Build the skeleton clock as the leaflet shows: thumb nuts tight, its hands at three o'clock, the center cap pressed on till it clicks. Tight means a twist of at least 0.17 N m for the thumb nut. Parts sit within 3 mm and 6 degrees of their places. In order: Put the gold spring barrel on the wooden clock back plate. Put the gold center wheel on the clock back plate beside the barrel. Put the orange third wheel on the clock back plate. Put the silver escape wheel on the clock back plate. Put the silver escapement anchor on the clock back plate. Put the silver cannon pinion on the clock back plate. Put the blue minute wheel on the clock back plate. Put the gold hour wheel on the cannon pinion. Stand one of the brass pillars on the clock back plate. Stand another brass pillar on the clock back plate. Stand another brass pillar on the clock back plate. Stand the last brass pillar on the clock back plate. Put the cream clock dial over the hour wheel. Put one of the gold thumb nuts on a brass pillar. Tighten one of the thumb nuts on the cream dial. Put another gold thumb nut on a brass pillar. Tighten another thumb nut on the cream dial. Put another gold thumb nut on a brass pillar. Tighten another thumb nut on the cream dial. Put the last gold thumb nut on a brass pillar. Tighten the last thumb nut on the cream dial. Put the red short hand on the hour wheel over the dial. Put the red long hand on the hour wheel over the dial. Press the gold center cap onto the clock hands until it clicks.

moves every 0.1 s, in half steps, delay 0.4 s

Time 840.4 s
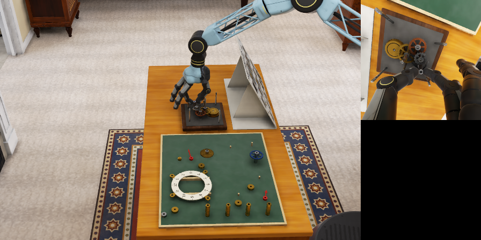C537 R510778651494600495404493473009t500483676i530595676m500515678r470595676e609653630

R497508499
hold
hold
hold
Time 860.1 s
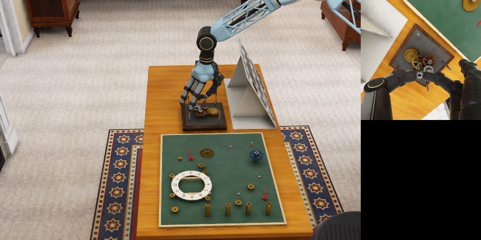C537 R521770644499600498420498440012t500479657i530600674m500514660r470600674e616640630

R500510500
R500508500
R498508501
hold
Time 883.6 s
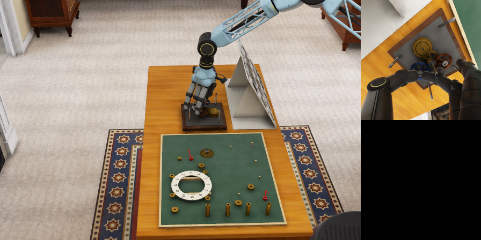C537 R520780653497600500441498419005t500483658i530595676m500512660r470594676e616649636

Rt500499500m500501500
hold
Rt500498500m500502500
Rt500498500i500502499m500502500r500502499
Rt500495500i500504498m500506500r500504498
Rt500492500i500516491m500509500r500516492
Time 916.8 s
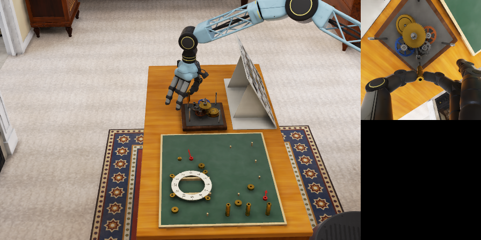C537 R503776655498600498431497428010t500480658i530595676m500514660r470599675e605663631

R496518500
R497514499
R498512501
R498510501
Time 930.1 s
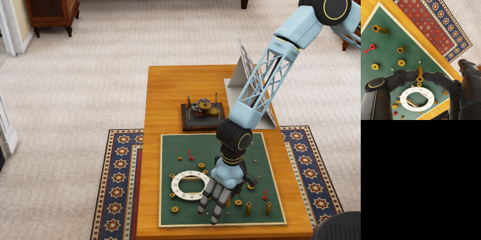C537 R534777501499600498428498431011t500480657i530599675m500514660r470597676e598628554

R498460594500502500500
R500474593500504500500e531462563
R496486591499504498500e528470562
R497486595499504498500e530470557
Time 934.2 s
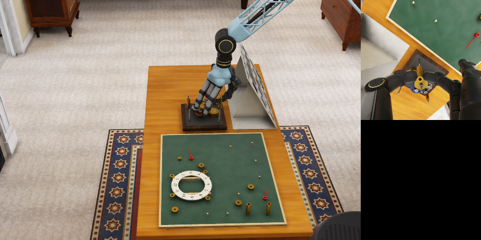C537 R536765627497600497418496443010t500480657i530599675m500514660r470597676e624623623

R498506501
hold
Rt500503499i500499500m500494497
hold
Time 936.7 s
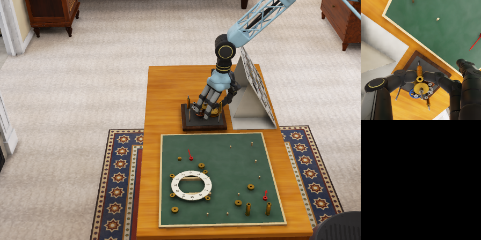C537 R536773627497600497418496443010t500480658i530595676m500513660r470597676e621628625

R498534501
R498526501
R498518501
R498512501
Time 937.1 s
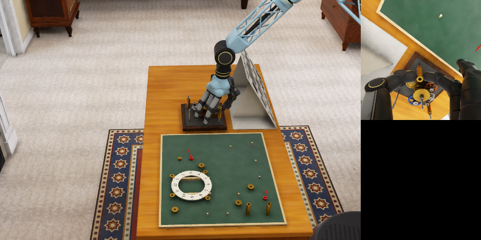C537 R536779627497600497418496443010t500480658i530595676m500513660r470597676e619632625

R497512499
hold
hold
hold
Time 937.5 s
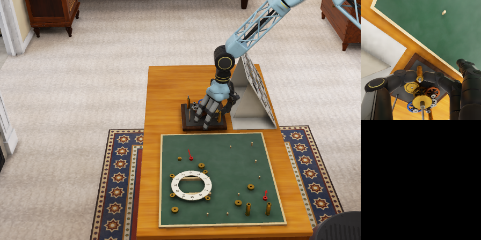C537 R536783627497600497418496443010t500480658i530595676m500513660r470597676e617634626

R498504501t500502499m500496498
Rt500501500m500498499
Rt500499500m500501500
hold
Rt500499500m500501500
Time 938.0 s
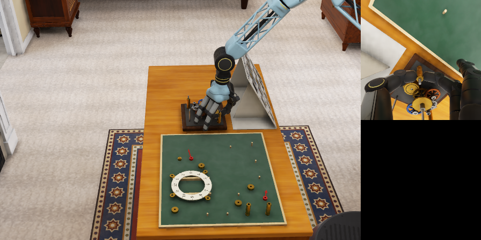C537 R536784627497600497418496443010t500480658i530595676m500513660r470597676e617634626

Rt500499500
Rt500496500m500503500
Rt500493500i500510495m500508500r500509495
Ri500517491m500508500r500516491
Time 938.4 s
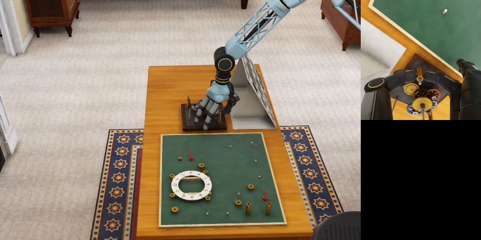C537 R536784627497600497418496443013t500478658i530595676m500515660r470597676e617634626

Rt500497500i500517490m500506500r500516490
Rt500501500i500516489r500513491
Ri500514490
Ri500510492r500508494
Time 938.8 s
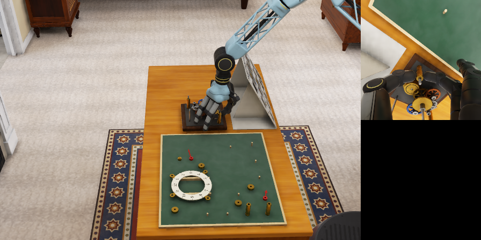C537 R536784627497600497418496443025t500473658i530604672m500521660r470606671e617634626

Ri500506495r500505496
Rr500505496
Rr500506495
hold
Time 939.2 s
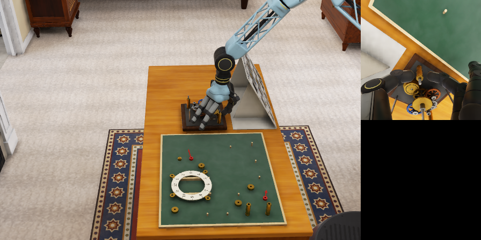C537 R536784627497600497418496443027t500474658i530622660m500524660r470617664e617634626

hold
R498474501
R498446501
R497424499
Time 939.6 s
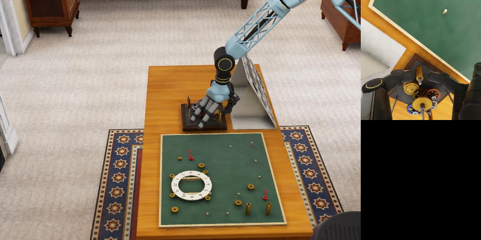C537 R536784627497600497418496443027t500474658i530624657m500524660r470623659e617634626

R499434498
R496458500
R498486501
hold
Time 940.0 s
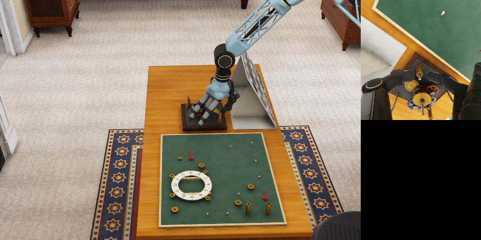C537 R536777627496600497418495443027t500474658i530624657m500524660r470625657e621628624

hold
hold
R500496465t500499500m500501500
R502490429
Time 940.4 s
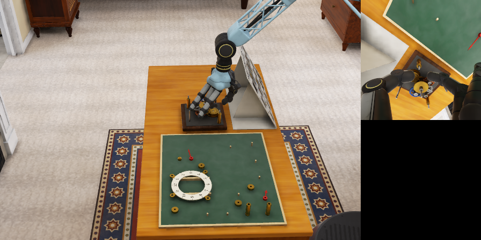C537 R536769627496600497418495443027t500474658i530624657m500524660r470625657e623625623

R504488402
R507496400
R510502401501500497500e499466452
R510504401e498470450
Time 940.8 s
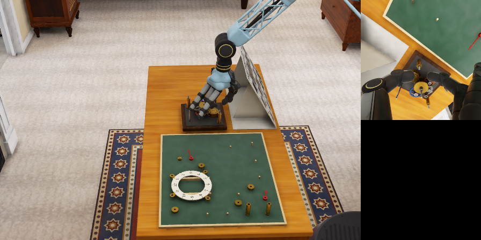C537 R536768621497600497418495443028t500473658i530624657m500524660r470625657e622623620

R509506399
R510508401
R508506402
R510506401501500497500
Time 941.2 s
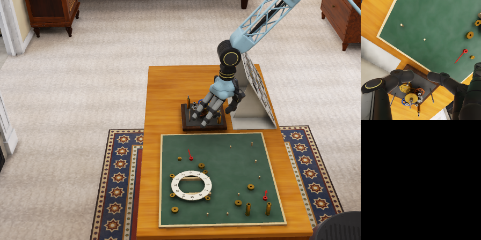C537 R538767603497600498418496443028t500473658i530624657m500525660r470625657e620618610

R513508397
R512512395
R513512394
R513510394
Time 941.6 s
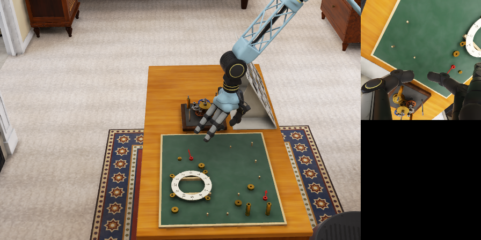C537 R541768583497600498418497443028t500473658i530624657m500525660r470625657e617615599

R512508395e495486442
R512512395
R510514396
R511514393
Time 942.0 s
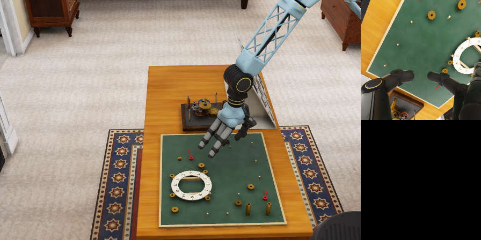C537 R544769562498600498418498443028t500473658i530624657m500525660r470625657e614613586

R511512393
R512512395
R510512396
R510512396
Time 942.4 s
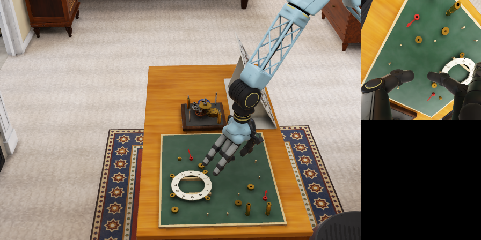C537 R548771538498600498418498443028t500473658i530624657m500525660r470625657e611614574

R510512396
R511514402
R510518427e497506453
R504524456
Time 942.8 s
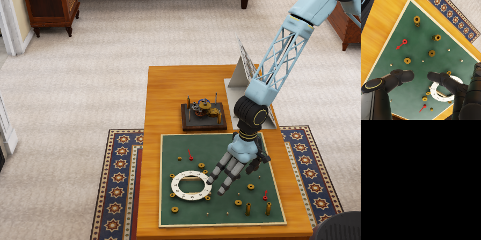C537 R550773520499600498418498443028t500473658i530624657m500525660r470625657e609615560

R500524484
R498520497
R498512501
R498508501
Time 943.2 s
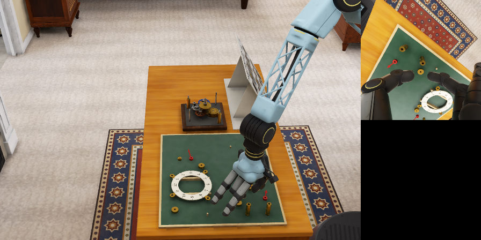C537 R553775503499600499418498443028t500473658i530624657m500525660r470625657e606618550

R498504501
hold
hold
R495522503
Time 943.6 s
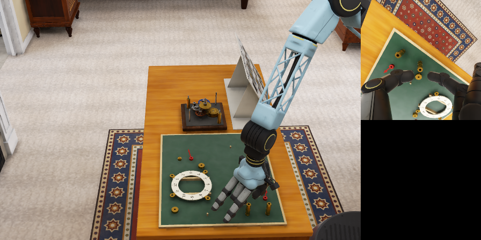C537 R553778501498600498418498443028t500473658i530624657m500525660r470625657e605619550

R494540506
R495550503
R497542499
R499532498
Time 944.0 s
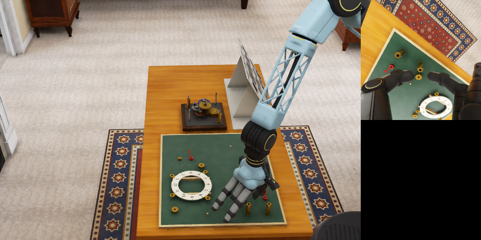C537 R553780502498600498418498443028t500473658i530624657m500525660r470625657e605620549

R497524499
R497516499
R498508501
hold
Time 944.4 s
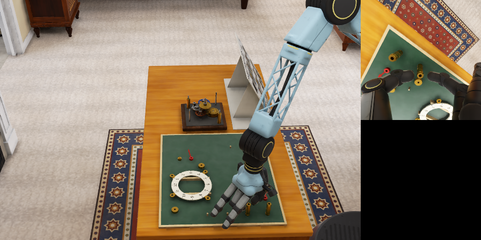C537 R552787502499600498418498443028t500473658i530624657m500525660r470625657e601625547

hold
hold
Rt500502500m500498500
Rt500505500m500495500
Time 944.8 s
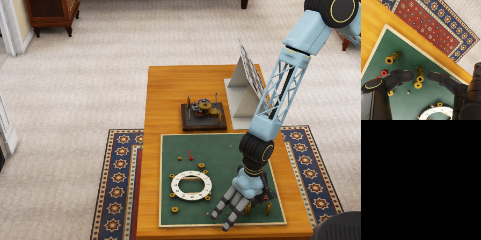C537 R552789502498600498418498443028t500473658i530624657m500525660r470625657e600626547

Rt500505500m500495500
Rt500504500m500495500
Rt500503500m500495500
Rt500503500m500495500
Rt500503500m500495500
Rt500504500m500495500
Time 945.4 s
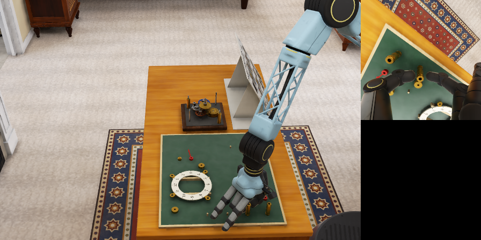C537 R552789502498600498418498443020t500477658i530624657m500520660r470625657e600626547

Rt500499500m500499500
Rt500501498i500498501m500497498r500499501
Rt500503497i500493506m500494496r500495505
Ri500493506r500492507
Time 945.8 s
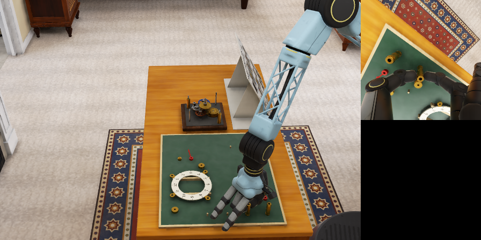C537 R552789502498600498418498443011t500480659i530624657m500515661r470625657e601626547

Rt500504498i500492506r500492507
Ri500492506r500492506
Ri500492506r500491506
Rt500503499i500492505r500493505
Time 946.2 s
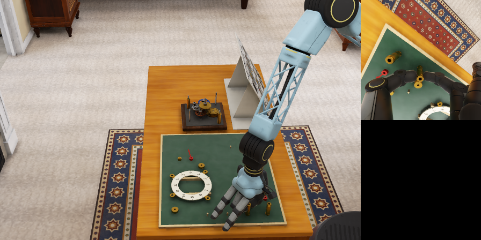C537 R552789502498600498418498443010t500480657i530619662m500514660r470621661e600626547

Ri500492505r500492505
Ri500492505r500492505
Ri500492505r500495503
Ri500493504r500496502
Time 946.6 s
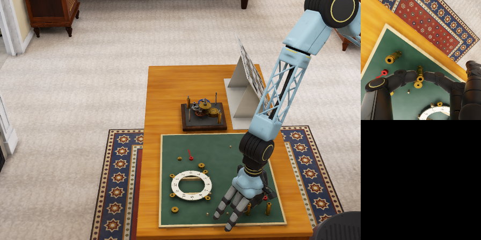C537 R552789502498600498418498443010t500480657i530610669m500514659r470610668e600626547

R498498501
R498492501i500498500r500497501
R498484501i500499500r500497502
R497482502i500498500r500496502
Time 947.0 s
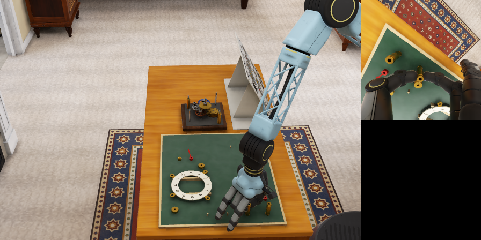C537 R552789502498600498418498443010t500480657i530600674m500514659r470603673e600626547

R496482500i500497501
R497482499r500499500
R499476498r500499500
R500464500
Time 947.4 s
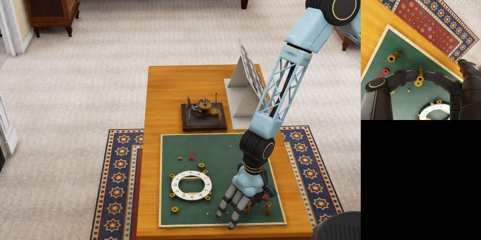C537 R552785502498600498418498443010t500480657i530596675m500514659r470598675e602624548

R498466501r500497501
R498480501
hold
hold
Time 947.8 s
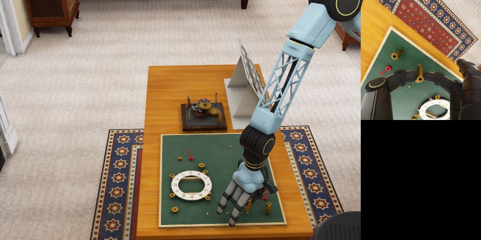C537 R552780502498600498418498443010t500480657i530595676m500514659r470597676e604621549

hold
R486480532502506499500
R474462562500512500500
R465460586500514500500
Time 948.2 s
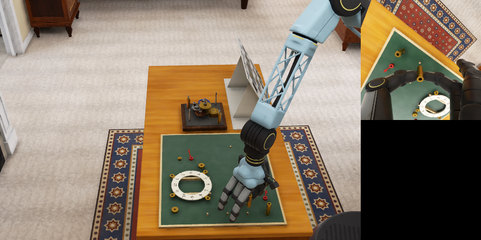C537 R552778502498600498418498443010t500480657i530595676m500514659r470594676e606619550

R466476591499514498500
R463486590499516498500
R461488591500518500500e515486552
R462486593501516502500
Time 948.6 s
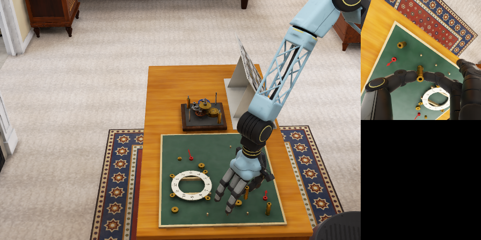C537 R549771511498600498415497448010t500480657i530595676m500514659r470594676e608615556

R463488590500516500500
R466490588500516500500
R467490590500516500500
R467486590501516502500
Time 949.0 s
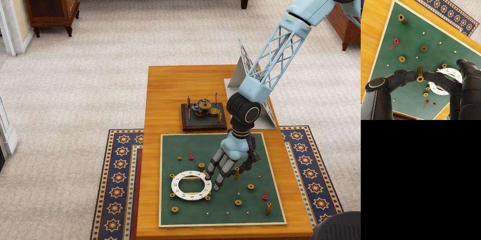C537 R541768532498600498409497459010t500480657i530595676m500514659r470594676e609615567

R466486591501516502500
R465486589500516500500
R463488590500516500500
R464492592500516500500
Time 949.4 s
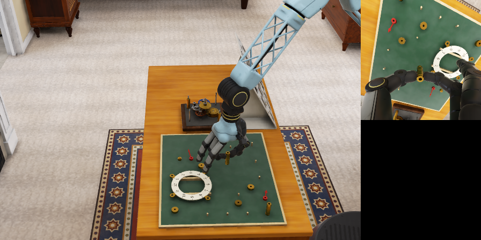C537 R535765547498600499405497468010t500481657i530595676m500514659r470594676e610615575

R467492592501516502500
R469492591501516502500
R469492589500516500500
R468496587500514500500e510506540
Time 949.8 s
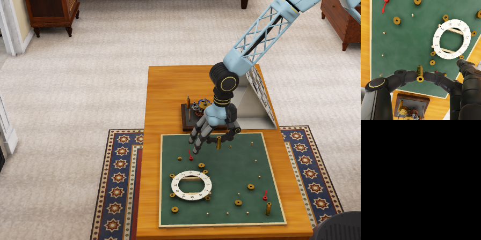C537 R528762565497600499402497479010t500481657i530595676m500514659r470594676e611616583

R467498585500514500500
R469502584500512500500
R467502581500512500500
R467504581501512502500
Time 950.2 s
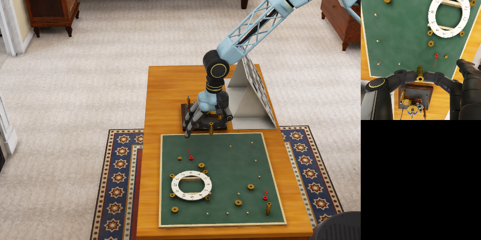C537 R522760582497600499401497490010t500481657i530595676m500514659r470594676e611619591

R468504582501512502500
R471504583500512500500
R471504580500512500500
R470504579500512500500
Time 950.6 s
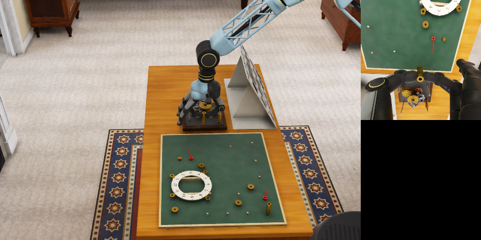C537 R515760601497600499400497499010t500481657i530595676m500514659r470594676e609624598

R469502577501512502500
R469502580501512502500
R471504576500510500500
R477512556500506500500
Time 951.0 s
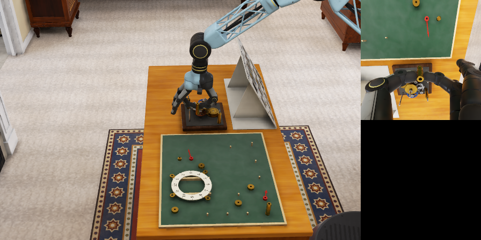C537 R510760616497600499400497508010t500481657i530595676m500514659r470594676e607630604

R485520530
R490524511
R493522504
R495518503
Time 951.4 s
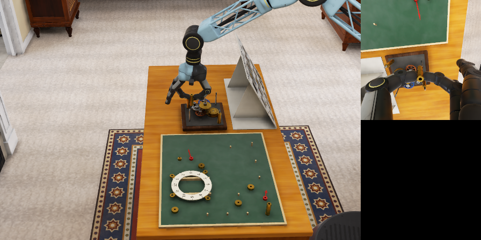C537 R505760629497600499401497513010t500481657i530595676m500514659r470594676e604638609

hold
hold
hold
R497506499
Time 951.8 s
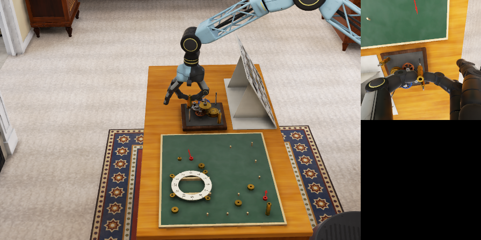C537 R504764630496600499401496514010t500481657i530595676m500514659r470594676e603641610

R497508499
R498510501
R498510501
R498512501
R497510499
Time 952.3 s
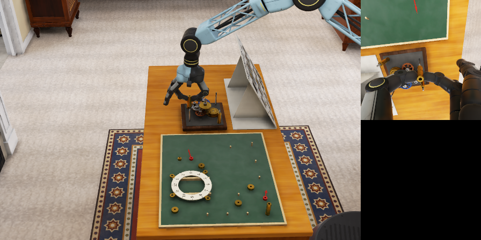C537 R504765630496600500401496514010t500481657i530595676m500514659r470594676e603641610

hold
hold
hold
R497506502
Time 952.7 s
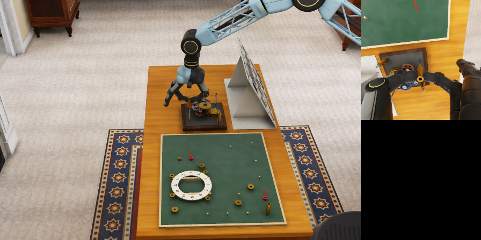C537 R504766630496600500401496514010t500481657i530595676m500514659r470594676e603641610

R497508502
R497510502
R497510502
R498510501
R498510501
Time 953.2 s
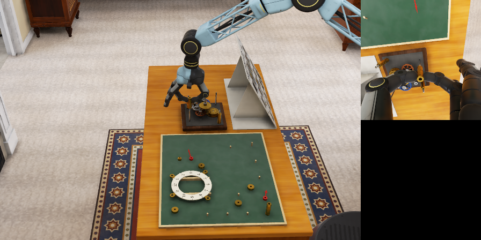C537 R504767630496600500401496514010t500481657i530595676m500514659r470594676e602642610

R498510501
R498510501
hold
R498508501
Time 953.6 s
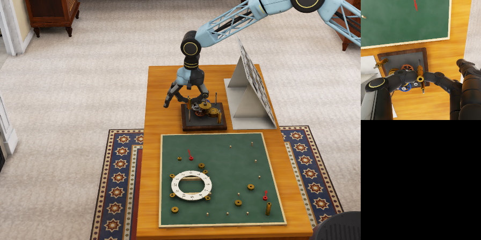C537 R504768631496600500401496514010t500481657i530595676m500514659r470594676e602642610

hold
hold
hold
R496516500
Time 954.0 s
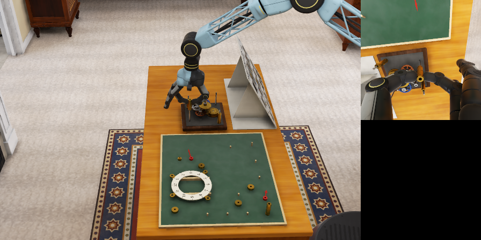C537 R504769631496600500401496514010t500481657i530595676m500514659r470594676e602643611

R495528499
R496538500
R497534499
R500534500e502500508
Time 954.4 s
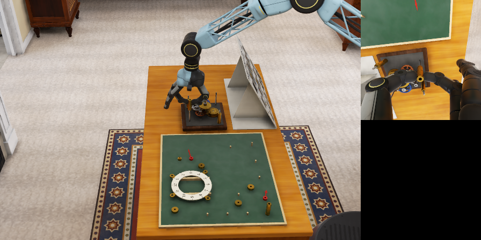C537 R504770631496600500401496514010t500481657i530595676m500514659r470594676e602643611

R497536499e502500508
R497540499e501502506
R499538498
R499530498
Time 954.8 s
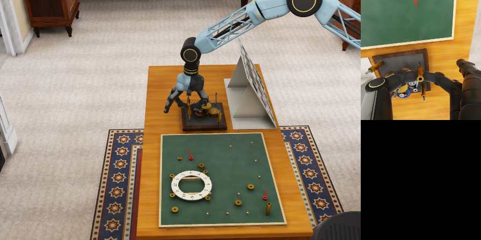C537 R504777631496600500401496514010t500481657i530595676m500514659r470594676e600647611

R497520499
R497512499
R497510499
hold
